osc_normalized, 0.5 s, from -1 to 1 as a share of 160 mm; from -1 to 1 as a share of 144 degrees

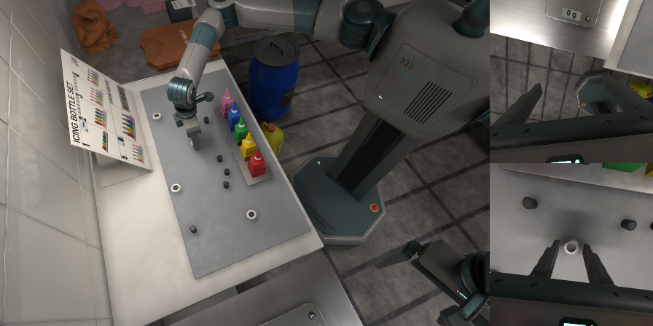R 562 -479 32, 0 0 -100, 36 93 0, 50. L 551 262 297, 0 0 -100, 0 -100 0, 128. Base. Camera 826 55 876, -35 -35 -87, -73 69 2

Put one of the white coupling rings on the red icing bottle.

[0.003, 0.002, -0.017, 0.000, 0.001, 0.000, 0.58, 0.000, 0.000, 0.000, 0.000, 0.000, 0.000, -1.00, 0.000, 0.000, 0.000]
